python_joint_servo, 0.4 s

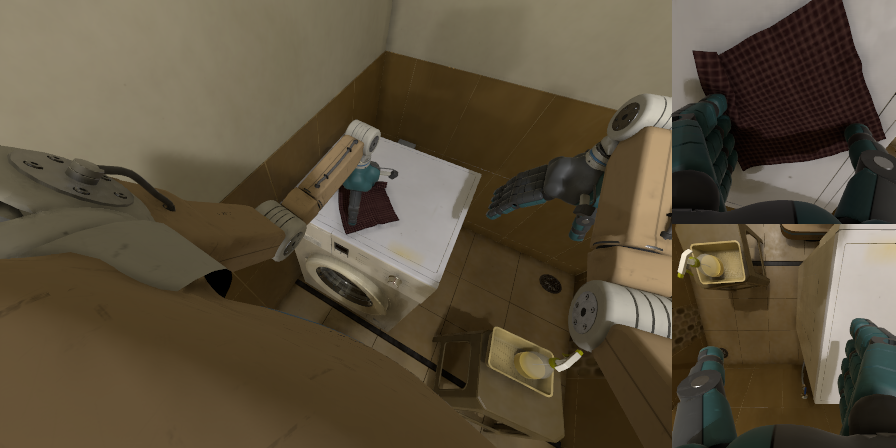R joints 50 11 66 14 -114 -79, 640 -214 1049, 0 0 -100, 1 100 0, 156, tips 0 -96 181, 43 93 184, 14 93 184, -14 93 184, -43 93 184. L joints 29 9 72 9 -96 26, 581 258 881, 7 2 -100, -94 -34 -7, 151, tips 0 95 178, 43 -82 185, 14 -82 185, -14 -82 185, -43 -82 185. Torso joints 669. Camera 81 36 1554, 46 28 -84, 52 -85 0
right.servo_j([0.867, 0.193, 1.159, 0.248, -1.986, -1.375])
right.gripper.move(0.156)
right.move_thumb(0.000, -0.096, 0.181)
right.move_index(0.043, 0.093, 0.184)
right.move_middle(0.014, 0.093, 0.184)
right.move_ring(-0.014, 0.093, 0.184)
right.move_little(-0.043, 0.093, 0.184)
left.servo_j([0.514, 0.161, 1.253, 0.154, -1.673, 0.447])
left.gripper.move(0.151)
left.move_thumb(0.000, 0.095, 0.178)
left.move_index(0.043, -0.082, 0.185)
left.move_middle(0.014, -0.082, 0.185)
left.move_ring(-0.014, -0.082, 0.185)
left.move_little(-0.043, -0.082, 0.185)
torso.move(0.669)

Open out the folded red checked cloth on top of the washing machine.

right.servo_j([0.865, 0.193, 1.167, 0.248, -1.990, -1.374])
left.servo_j([0.524, 0.165, 1.229, 0.151, -1.644, 0.445])
left.gripper.move(0.147)
left.move_thumb(0.000, 0.085, 0.182)
left.move_index(0.043, -0.083, 0.184)
left.move_middle(0.014, -0.083, 0.184)
left.move_ring(-0.014, -0.083, 0.184)
left.move_little(-0.043, -0.083, 0.184)
